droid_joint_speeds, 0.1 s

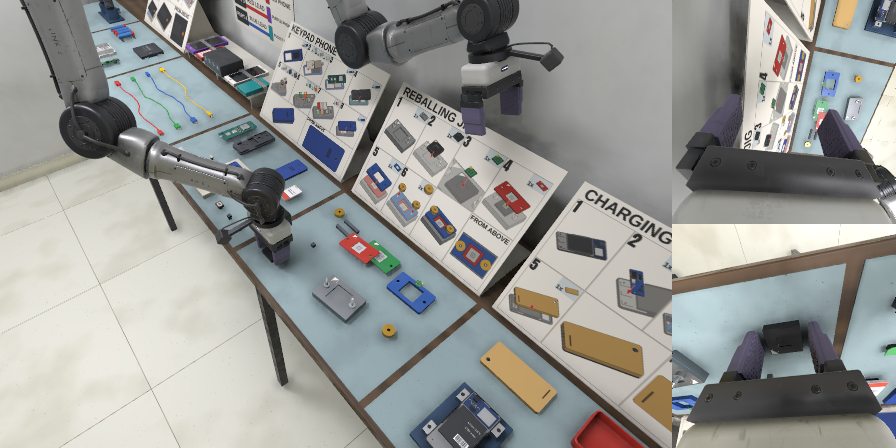R joints 15 12 -49 74 20 -76 131, 390 -92 18, 0 0 -100, -100 -2 0, 56. L joints 31 6 -1 90 6 -99 0, 617 274 329, 38 0 -93, 0 -100 0, 94. Torso joints 598. Base. Camera 956 -361 747, -54 43 -73, 62 78 0

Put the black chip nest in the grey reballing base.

[0.01, -0.03, 0.00, -0.07, -0.01, 0.04, -0.01, 0.41, 0.00, 0.00, 0.00, 0.00, 0.00, 0.00, 0.00, 0.00, 0.000, 0.000, 0.000, 0.00]
